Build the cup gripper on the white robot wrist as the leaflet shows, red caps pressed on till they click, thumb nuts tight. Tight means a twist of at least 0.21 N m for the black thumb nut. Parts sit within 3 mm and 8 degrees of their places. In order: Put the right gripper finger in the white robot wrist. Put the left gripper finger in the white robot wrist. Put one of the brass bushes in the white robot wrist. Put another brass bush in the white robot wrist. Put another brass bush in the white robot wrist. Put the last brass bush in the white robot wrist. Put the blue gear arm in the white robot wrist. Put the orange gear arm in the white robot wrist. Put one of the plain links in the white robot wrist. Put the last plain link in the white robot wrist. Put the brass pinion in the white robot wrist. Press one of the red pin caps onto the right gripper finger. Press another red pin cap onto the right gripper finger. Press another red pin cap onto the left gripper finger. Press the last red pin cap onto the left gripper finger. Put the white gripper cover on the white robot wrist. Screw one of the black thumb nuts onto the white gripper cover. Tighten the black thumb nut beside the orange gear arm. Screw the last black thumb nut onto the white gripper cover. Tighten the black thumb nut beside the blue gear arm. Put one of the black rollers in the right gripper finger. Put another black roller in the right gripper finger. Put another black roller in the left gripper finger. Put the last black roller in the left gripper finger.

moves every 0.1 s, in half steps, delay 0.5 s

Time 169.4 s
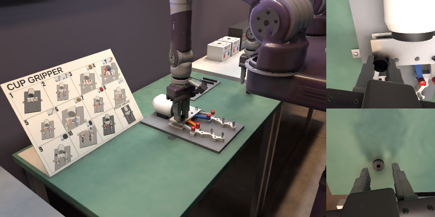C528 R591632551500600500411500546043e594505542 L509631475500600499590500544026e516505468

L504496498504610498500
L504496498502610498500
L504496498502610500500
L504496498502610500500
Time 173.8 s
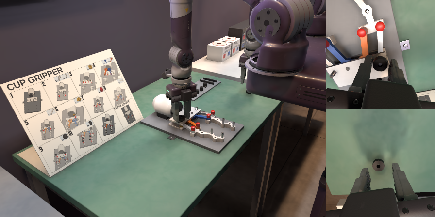C528 R591632551500600500411500546043e594505542 L509631475500600500411500454034e516504467

hold
hold
hold
hold
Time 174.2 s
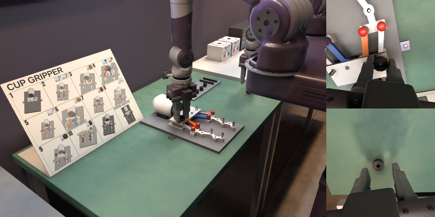C528 R591632551500600500411500546043e594505542 L509631475500600500411500454026e516504467

L502498496
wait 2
L502498496500546498500
L502498496500592498500
L502498496502608498500
L502498496502610498500
L502498496500610498500
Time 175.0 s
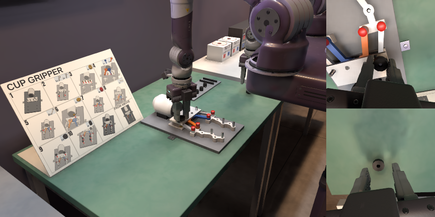C528 R591632551500600500411500546043e594505542 L509631475500600500411500454026e516504467

L502498496500608498500
L502498496500608498500
L502498496500608498500
L502498498500608498500
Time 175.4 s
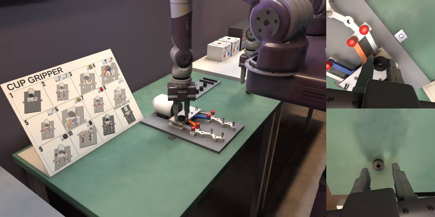C528 R591632551500600500411500546043e594505542 L509631475500600500402500519026e516504467

L502498498500608498500
L502498498500608498500
L502498498500608498500
L502498498500608500500
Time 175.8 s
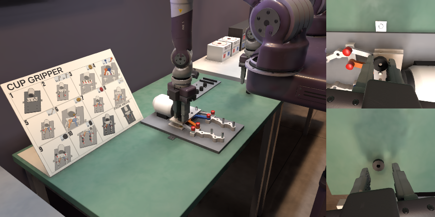C528 R591632551500600500411500546043e594505542 L509631475500600500448500586026e516504468

L502498498500608500500
L504496498500610500500
L504496498500610500500
L504496498500608500500
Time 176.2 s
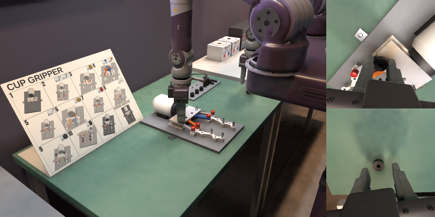C528 R591632551500600500411500546043e594505542 L509631475500600500529500596026e516504467

L504496498502608500500
L504496498502608498500
L504496498502608498500
L504496498502608500500
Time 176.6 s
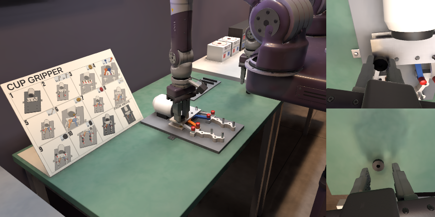C528 R591632551500600500411500546043e594505542 L509631474500600499591500542026e516504467

L504496498502608500500
L506496498502608498500
L506496498502610498500
L506496498502610498500
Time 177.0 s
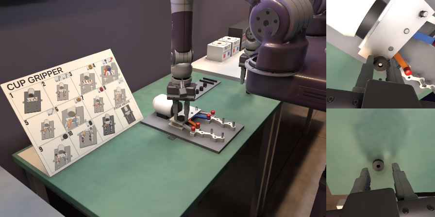C528 R591632551500600500411500546043e594505542 L509631474500600499596500471026e516504467

L506496498502608500500
L506496498502608500500
L506496498502600498510
L506496498500562498507
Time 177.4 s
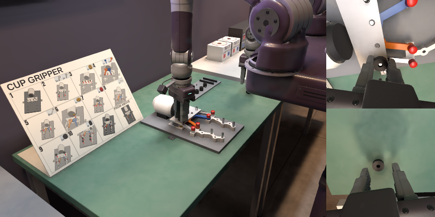C528 R591632551500600500411500546043e594505542 L509631474499600500533500406026e516504467

L504498498500514500500
L502500496500458500500
L500500496500412500500
L500500498500394500500
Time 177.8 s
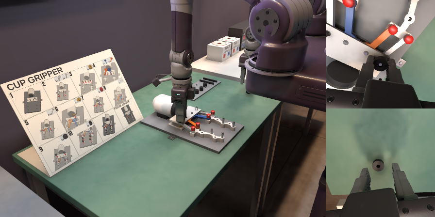C528 R591632551500600500411500546043e594505542 L509631475499600500462500408026e516504467

L500498498500392500500
L500498496500394500500
L502498496500394502500
L502500498500394502500
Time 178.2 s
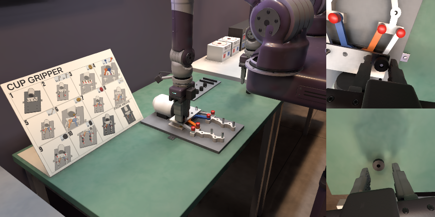C528 R591632551500600500411500546043e594505542 L509630475499600500457500410033e516504468

L500500496500394500500
L500498496500396500500
L500498496498394500500
L502500498500394500500
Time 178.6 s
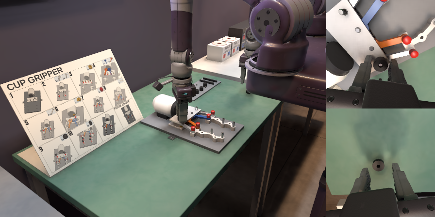C528 R591632551500600500411500546043e594505542 L509631475500600500537500407033e516504467

L502500498500394500500
L502498496500396500500
L500498496500396500500
L500500496500394500500
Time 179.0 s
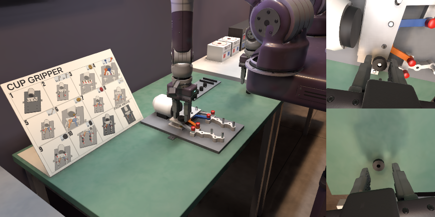C528 R591632551500600500411500546043e594505542 L509630475499600500593501464033e516504468

L502500496500394500500
L500500496500396500500
L500498498500396500500
L500498498500394500500
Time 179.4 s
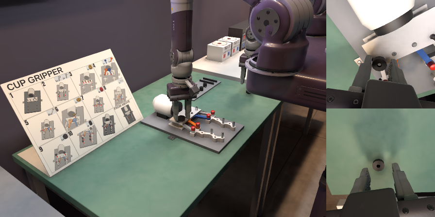C528 R591632551500600500411500546043e594505542 L509630475500600499590500543033e516504468

L500498498500394500500
L500498498500394500500
L500498498500394502500
L500498496500394502500
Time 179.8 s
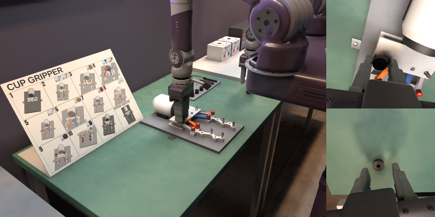C528 R591632551500600500411500546043e594505542 L510631474501600500531500595033e516504467

L500498496500396500500
L500498498500396500500
L500500498500394500500
L500500498500394502500
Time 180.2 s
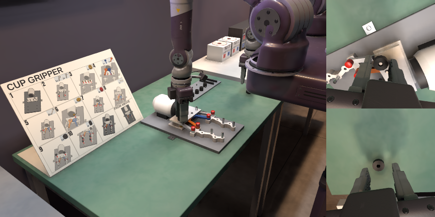C528 R591632551500600500411500546043e594505542 L510631475501600500451500587033e516504467

L500498498500400502500
L502500496500424500500
L502502496500452500500
L502502496500478500500
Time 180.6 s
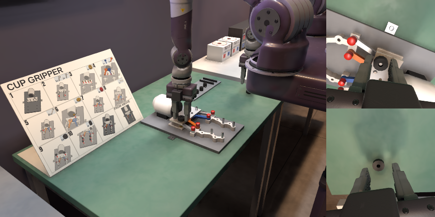C528 R591632551500600500411500546043e594505542 L509630475501600500406500534033e515504467

L500500498
hold
L500500498500500500466
hold
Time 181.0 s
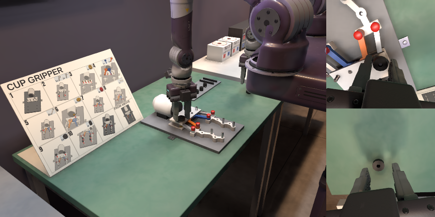C528 R591632551500600500411500546043e594505542 L509631475500600501408501460033e516505467

L502498496
hold
hold
hold
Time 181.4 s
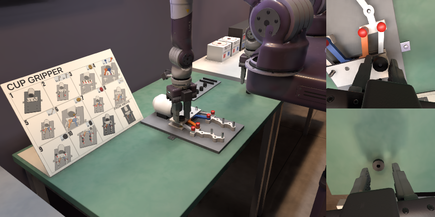C528 R591632551500600500411500546043e594505542 L509631475500600501411501454033e515505467

hold
L502498496500548500500
L502498496502594500500
L502498496502608500500
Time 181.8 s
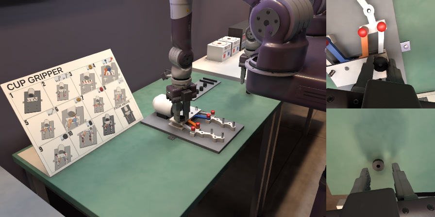C528 R591632551500600500411500546043e594505542 L509631475500600500411501454027e515505467

L502498498500608500500
L502498498500610498500
L502498498500610498500
L502498498500608498500
L502498498500608498500
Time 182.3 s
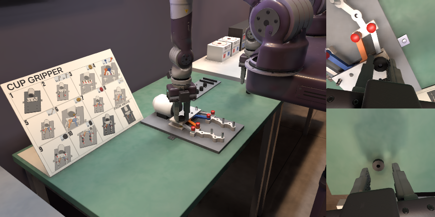C528 R591632551500600500411500546043e594505542 L509631475500600501400500498027e516505467

L502498498500610498500
L502498498500610498500
L502498498500608498500
L504498498500608498500
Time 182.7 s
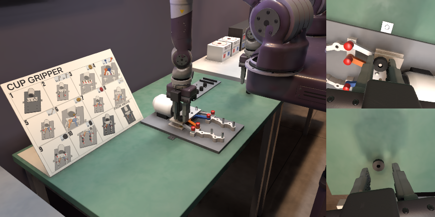C528 R591632551500600500411500546043e594505542 L509631475500600500432500573027e515505468

L504498498500610498500
L504498498500610498500
L504498498500608500500
L504498498500608500500
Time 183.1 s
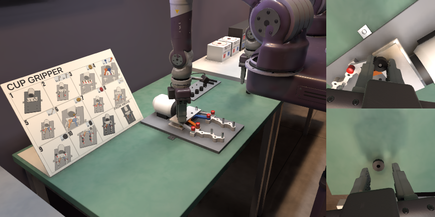C528 R591632551500600500411500546043e594505542 L509631475500600500508500600027e515505468

L504498498500610500500
L504496498502610500500
L504496498502608500500
L504496498502608500500
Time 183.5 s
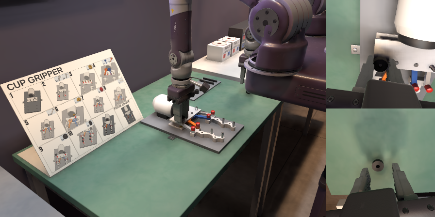C528 R590632551500600500411500546043e594505542 L509631474501600499580500561027e516505467

L504496498502608498500
L504496498502610498500
L504496498502610498500
L504496498502608500500
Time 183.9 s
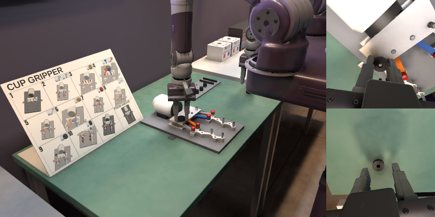C528 R591632551500600500411500546043e594505542 L509631474499600499598500481027e517505467

L504496498502608500500
L506496498502608498500
L506496498502608498500
L506496498502602498510
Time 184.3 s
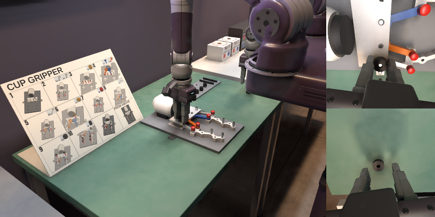C528 R591632551500600500411500546043e594505542 L509631474499600500552500414027e516505467

L506496498502562498507
L506496498502520498500
hold
L500500498500492500500
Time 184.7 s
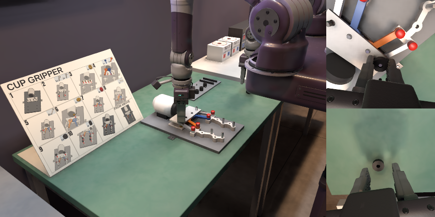C528 R590632551500600500411500546043e594505542 L509631474499600500471500404027e516505467

L498500498500456500500
L500500496500418500500
L500498496500400500500
L502498498500398502500
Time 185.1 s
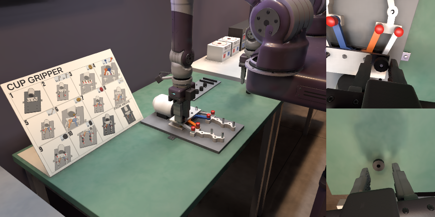C528 R591632551500600500411500546043e594505542 L510631475500600501437500422034e516505467

L502498498498400502500
L500500496498400500500
L500500496500400500500
L500500496500400500500
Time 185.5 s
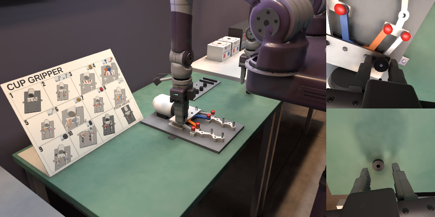C528 R591632551500600500411500546043e594505542 L509631475500600501465500406034e516505467

L502498496500400500500
L502498496500400500500
L500498498500400502500
L500500498500400500500
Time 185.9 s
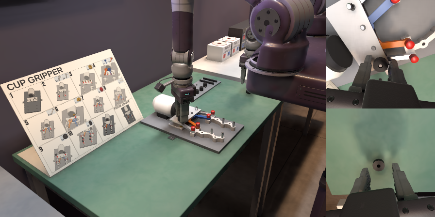C528 R591632551500600500411500546043e594505542 L509631475499600500550500413034e516505467

L502500496500400500500
L500500496500400500500
L500498496500400500500
L502498496500400500500
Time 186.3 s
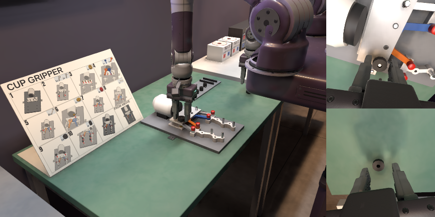C528 R591632551500600500411500546043e594505542 L509631475500600500596500473034e516505467

L502500496500400500500
L500500496500400500500
L500498498500400500500
L500498500500400500500
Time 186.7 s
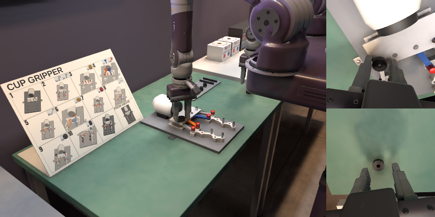C528 R591632551500600500411500546043e594505542 L509631475500600500588500548034e516505467

L500498498500402500500
L500498498500400500500
L500498498500400500500
L500498498500400500500
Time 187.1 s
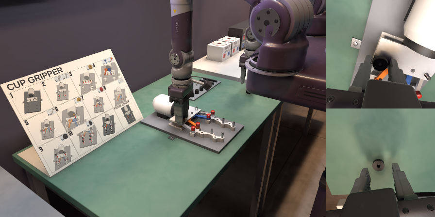C528 R591632551500600500411500546043e594505542 L510631474501600500529500596034e516505467

L500498498500400502500
L500500498500408502500
L500500498500444500500
L502498496500482500500
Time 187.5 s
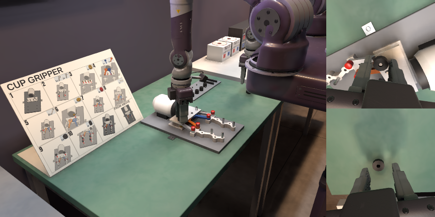C528 R591632551500600500411500546043e594505542 L510631475501600500454500589034e515505467

L502498496500498500500
L500498498500500500466
hold
hold
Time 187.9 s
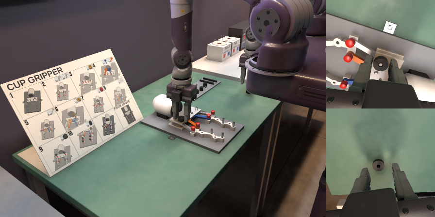C528 R591632551500600500411500546043e594505542 L509631475500600501407500538034e515505467

hold
hold
hold
L502500496500544500500
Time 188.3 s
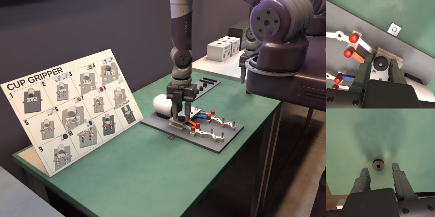C528 R591632551500600500411500546043e594505542 L509631475501600500406501534026e515505468

L502500496500586500500
L502500496500600498500
L502500498500600498500
L502500498500600498500
L502500498500600500500
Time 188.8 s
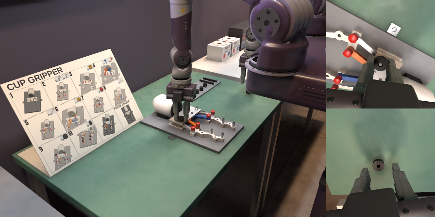C528 R591632551500600500411500546043e594505542 L509631475501600500408500538025e515505468

L502500498502600500500
L502500498502600498500
L502500498500598498500
L502498500500598498500
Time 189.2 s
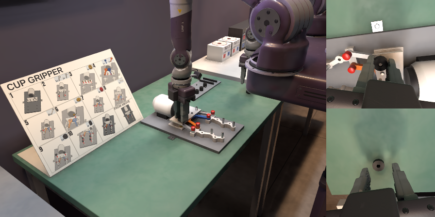C528 R591632551500600500411500546043e594505542 L509631475501600500459501591025e515505468

L502498500500600500500
L502498500500600500500
L502498500500600500500
L502498500502598500500
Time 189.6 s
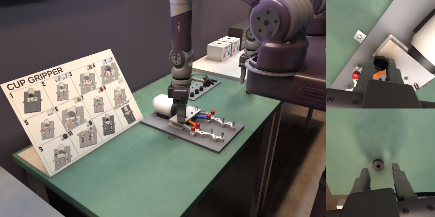C528 R591632551500600500411500546043e594505542 L509631474500600500534500594025e515505468

L502498500502598500500
L504498500502600500500
L504498500502600500500
L504498500502602498500
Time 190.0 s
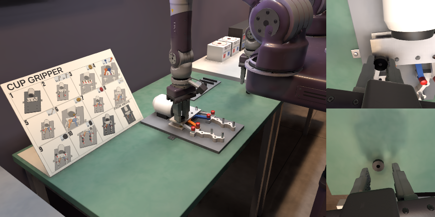C528 R591632551500600500411500546043e594505542 L509631474500600499590500544025e516505467

L504498500502602498500
L506498500502596500500
L504498498500562500500
L502498498500524500500
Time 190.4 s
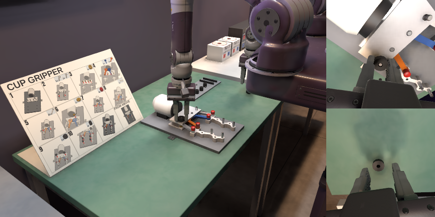C528 R591632551500600500411500546043e594505542 L509631474499600499596500471025e516505467

hold
hold
hold
hold
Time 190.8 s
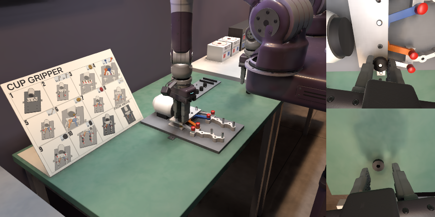C528 R591632551500600500411500546043e594505542 L509631475499600500555500416027e516505468

hold
hold
hold
L500498498500500500510
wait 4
